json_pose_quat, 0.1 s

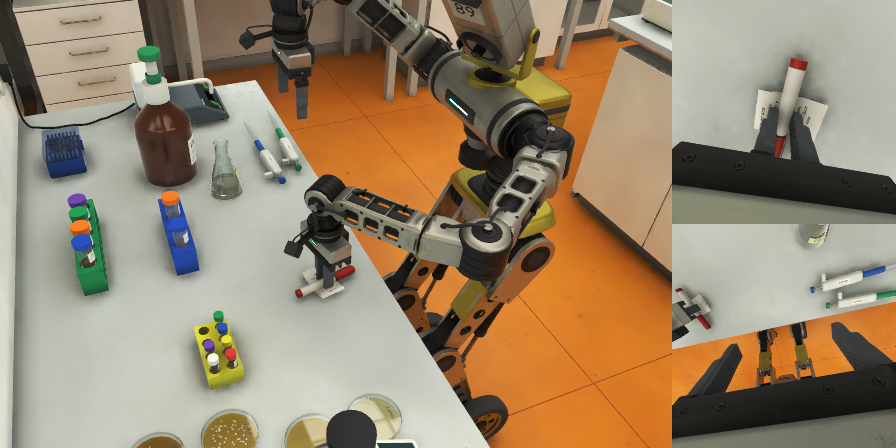R 458 -100 275, 0 0 -100, 0 -100 0, 110. L 488 175 19, 0 0 -100, 21 -98 0, 16. Camera 796 966 871, -29 -71 -64, -93 37 2
{"right": {"position": [0.458, -0.100, 0.275], "rotation": [0.000, -1.000, -0.001, 0.000], "gripper": 0.110}, "left": {"position": [0.488, 0.175, 0.019], "rotation": [0.001, -0.995, -0.104, -0.001], "gripper": 0.016}}

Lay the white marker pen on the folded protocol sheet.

{"left": {"gripper": 0.031}}
